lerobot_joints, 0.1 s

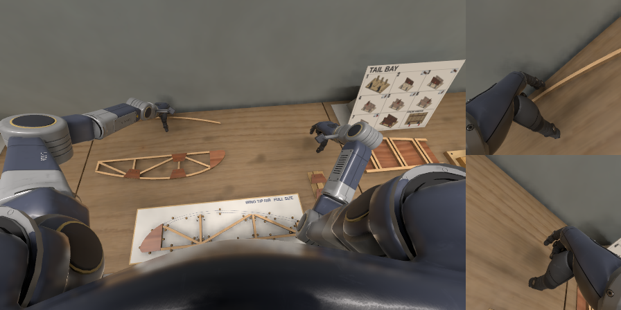R joints 52 11 -15 96 25 -75 -36, 444 -392 94, 0 0 -100, 100 0 0, 52, tips 15 1 125, 15 93 125, 6 43 74, -10 40 66, -21 39 60. L joints 30 72 -121 44 -94 19 -160, 666 257 35, 0 0 -100, -99 13 0, 93, tips 15 8 124, 24 -98 127, 7 -102 126, -10 -40 66, -21 -39 59. Torso joints 737. Base. Head -6 63. Camera 97 -6 718, 45 -5 -89, -10 -100 0
{"right_j1.pos": 51.7, "right_j2.pos": 10.5, "right_j3.pos": -15.1, "right_j4.pos": 96.0, "right_j5.pos": 24.5, "right_j6.pos": -75.5, "right_j7.pos": -35.9, "right_grip.pos": 54, "right_thumb_x.pos": 14.6, "right_thumb_y.pos": 1.1, "right_thumb_z.pos": 124.5, "right_index_x.pos": 14.6, "right_index_y.pos": 92.5, "right_index_z.pos": 125.2, "right_middle_x.pos": 6.2, "right_middle_y.pos": 43.1, "right_middle_z.pos": 73.6, "right_ring_x.pos": -10.1, "right_ring_y.pos": 40.4, "right_ring_z.pos": 65.7, "right_little_x.pos": -21.4, "right_little_y.pos": 39.1, "right_little_z.pos": 59.7, "left_j1.pos": 30.5, "left_j2.pos": 72.1, "left_j3.pos": -121.3, "left_j4.pos": 43.9, "left_j5.pos": -94.2, "left_j6.pos": 19.3, "left_j7.pos": -160.1, "left_grip.pos": 97, "left_thumb_x.pos": 15.0, "left_thumb_y.pos": 8.4, "left_thumb_z.pos": 124.1, "left_index_x.pos": 23.5, "left_index_y.pos": -98.5, "left_index_z.pos": 126.5, "left_middle_x.pos": 6.6, "left_middle_y.pos": -101.7, "left_middle_z.pos": 125.7, "left_ring_x.pos": -10.1, "left_ring_y.pos": -40.4, "left_ring_z.pos": 65.8, "left_little_x.pos": -21.3, "left_little_y.pos": -38.9, "left_little_z.pos": 59.4, "t1.pos": 737.0, "forward.pos": 0.0, "left.pos": 0.0, "turn_left.pos": 0.0, "pan.pos": -5.7, "tilt.pos": 63.0}

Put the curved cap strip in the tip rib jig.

{"right_j1.pos": 51.7, "right_j2.pos": 10.5, "right_j3.pos": -15.0, "right_j4.pos": 96.0, "right_j5.pos": 24.5, "right_j6.pos": -75.5, "right_j7.pos": -35.9, "right_grip.pos": 54, "right_thumb_x.pos": 14.3, "right_thumb_y.pos": 1.4, "right_thumb_z.pos": 124.5, "right_index_x.pos": 14.7, "right_index_y.pos": 92.3, "right_index_z.pos": 125.2, "right_middle_x.pos": 6.2, "right_middle_y.pos": 43.5, "right_middle_z.pos": 73.4, "right_ring_x.pos": -10.1, "right_ring_y.pos": 40.5, "right_ring_z.pos": 65.5, "right_little_x.pos": -21.2, "right_little_y.pos": 39.1, "right_little_z.pos": 59.8, "left_j1.pos": 29.7, "left_j2.pos": 71.5, "left_j3.pos": -121.0, "left_j4.pos": 42.6, "left_j5.pos": -93.9, "left_j6.pos": 19.2, "left_j7.pos": -160.7, "left_grip.pos": 98, "left_thumb_x.pos": 15.0, "left_thumb_y.pos": 7.8, "left_thumb_z.pos": 124.4, "left_index_x.pos": 23.8, "left_index_y.pos": -102.3, "left_index_z.pos": 125.2, "left_middle_x.pos": 6.6, "left_middle_y.pos": -102.0, "left_middle_z.pos": 125.7, "left_ring_x.pos": -10.1, "left_ring_y.pos": -40.6, "left_ring_z.pos": 65.8, "left_little_x.pos": -21.4, "left_little_y.pos": -39.0, "left_little_z.pos": 59.5, "t1.pos": 737.0, "forward.pos": 0.0, "left.pos": 0.1, "turn_left.pos": 0.0, "pan.pos": -5.7, "tilt.pos": 62.9}
